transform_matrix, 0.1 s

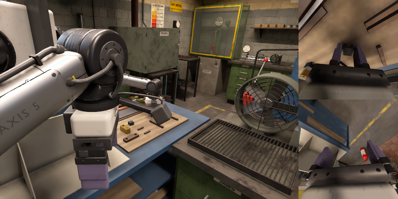R 347 -357 299, 0 0 -100, 0 -100 0, 94. L 493 365 32, -1 0 -100, 100 -4 -1, 34. Base. Camera 411 -615 510, 5 93 -37, 100 -5 3
right matrix: 1.000 0.001 0.000 0.347 0.001 -1.000 -0.001 -0.357 0.000 0.001 -1.000 0.299; gripper: 0.094
left matrix: 0.040 0.999 -0.005 0.493 0.999 -0.040 0.000 0.365 0.000 -0.005 -1.000 0.032; gripper: 0.034
base: 0.000 0.000 0.000

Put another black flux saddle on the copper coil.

left matrix: 0.040 0.999 -0.005 0.493 0.999 -0.040 0.000 0.365 0.000 -0.005 -1.000 0.033; gripper: 0.028
